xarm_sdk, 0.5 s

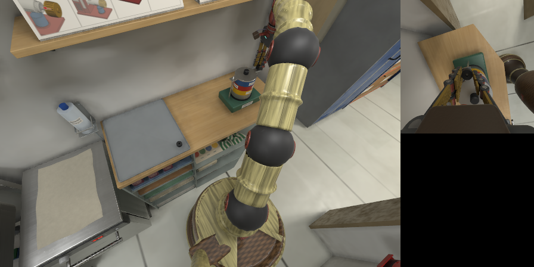R 584 -493 227, 4 0 -100, -98 21 -4, 28. Base. Camera 39 154 775, 47 -24 -85, -46 -89 0
arm.set_servo_cartesian([583.7, -492.5, 226.9, -177.7, 0.4, -102.1])
arm.set_gripper_position(179)
base.move(0.0, 0.0, 0.0)

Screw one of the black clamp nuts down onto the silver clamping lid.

arm.set_servo_cartesian([583.9, -493.0, 226.8, -179.6, 2.8, -171.1])
arm.set_gripper_position(0)
